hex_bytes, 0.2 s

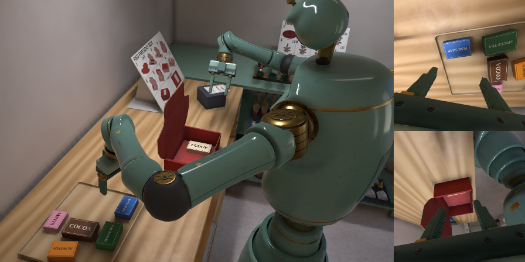R 121 595 1174, -15 82 -55, 97 1 -25, 55. L -206 664 688, -15 98 13, -60 1 -80, 85. Base. Camera 1597, 3 56 83, 100 -5 0

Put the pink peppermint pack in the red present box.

8008008008008008007F6672A6592B7977A562A3A3800800800
